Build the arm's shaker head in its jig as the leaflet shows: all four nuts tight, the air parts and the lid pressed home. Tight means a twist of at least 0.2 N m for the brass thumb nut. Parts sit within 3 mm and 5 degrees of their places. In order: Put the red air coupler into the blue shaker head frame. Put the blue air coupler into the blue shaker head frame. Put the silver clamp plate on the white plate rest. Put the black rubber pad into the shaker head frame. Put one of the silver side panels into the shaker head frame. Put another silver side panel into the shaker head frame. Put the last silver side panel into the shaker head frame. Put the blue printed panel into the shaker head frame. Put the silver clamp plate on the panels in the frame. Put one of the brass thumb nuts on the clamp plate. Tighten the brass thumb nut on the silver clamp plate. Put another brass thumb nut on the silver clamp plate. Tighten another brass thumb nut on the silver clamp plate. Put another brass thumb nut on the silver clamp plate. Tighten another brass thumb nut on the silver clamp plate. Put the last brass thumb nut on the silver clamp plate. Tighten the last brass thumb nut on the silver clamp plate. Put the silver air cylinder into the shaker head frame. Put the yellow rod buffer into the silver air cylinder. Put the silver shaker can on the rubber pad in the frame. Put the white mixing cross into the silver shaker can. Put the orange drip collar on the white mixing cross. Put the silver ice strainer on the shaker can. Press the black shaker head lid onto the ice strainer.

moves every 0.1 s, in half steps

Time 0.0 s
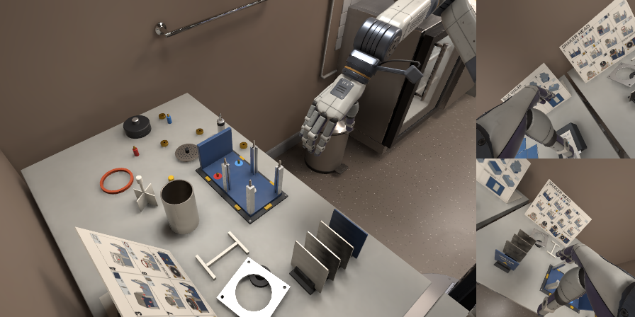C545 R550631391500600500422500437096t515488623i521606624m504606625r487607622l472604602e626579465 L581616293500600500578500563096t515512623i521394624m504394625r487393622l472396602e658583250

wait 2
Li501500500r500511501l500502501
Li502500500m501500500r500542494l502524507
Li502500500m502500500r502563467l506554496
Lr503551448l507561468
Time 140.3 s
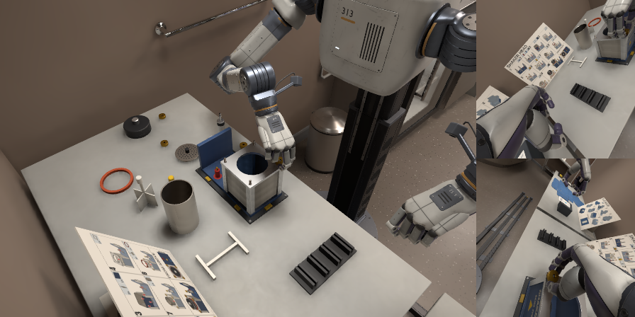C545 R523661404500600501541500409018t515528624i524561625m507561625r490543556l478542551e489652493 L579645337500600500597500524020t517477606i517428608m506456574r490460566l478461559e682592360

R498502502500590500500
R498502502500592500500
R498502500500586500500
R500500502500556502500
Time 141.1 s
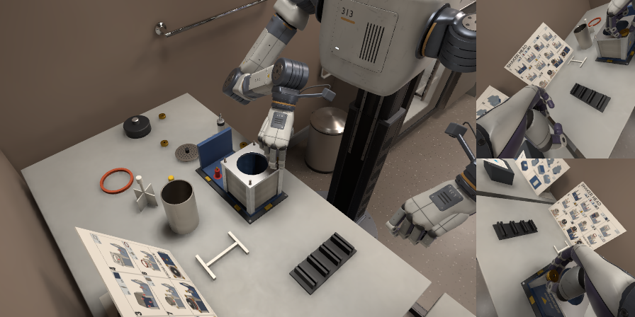C545 R522661404500600500464500407018t515528624i524561626m506561625r490543556l478542551e498659488 L579645337500600500597500524020t517477606i517428608m506456574r490460566l478461559e682592360

hold
Rt501506498i499497499m500496498
Rt499500500i500499500m501500500
Rt500498500i500502500m500502500
Rt500496500i500504500m500504500
Rt500492500i500512500m500509500r500499502l500499501
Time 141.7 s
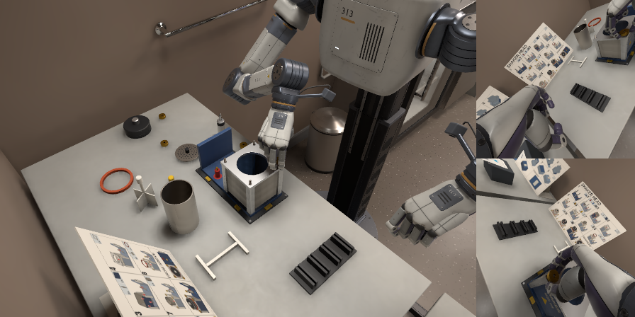C545 R523662404500600500464500407025t515525624i524564626m506564624r490543556l478542551e498659488 L579645337500600500597500524020t517477606i517428608m506456574r490460566l478461559e682592360

Rt500494500m500511501r501497503l500500503
Rt500497500i500506500m500507501r500498506l500499503
Rm500502500r500499504l501498506
Rt500501500
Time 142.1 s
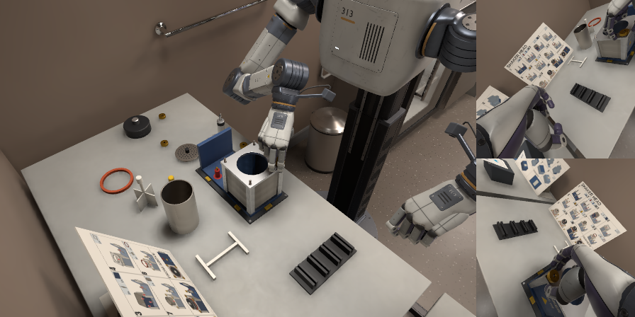C545 R523662404500600500464500407037t515520624i524573626m506573625r490540561l478540556e498659488 L579645337500600500597500524020t517477606i517428608m506456574r490460566l478461559e682592360

Rr500500502l500500503
R497500496500496500500r500500502l500500502
R496500489500488500500r500500502
R503500479500484500500r500500502
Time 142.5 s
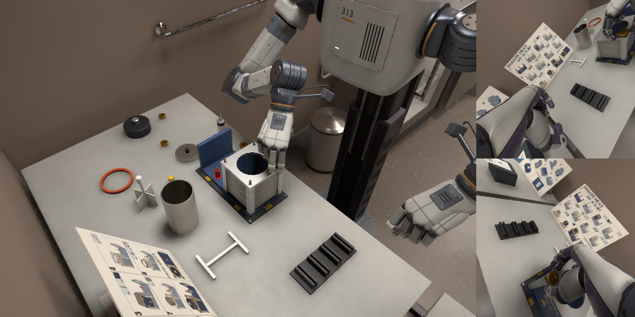C545 R522662402500600500469500405037t515521624i524573626m506572625r490540564l478539559e498659488 L579645337500600500597500524020t517477606i517428608m506456574r490460566l478461559e682592360

R516500473500482500500r500500502l501500501
R519500466500480500500r500500502
R511500458500480500500t501505500
R495500458500480500500
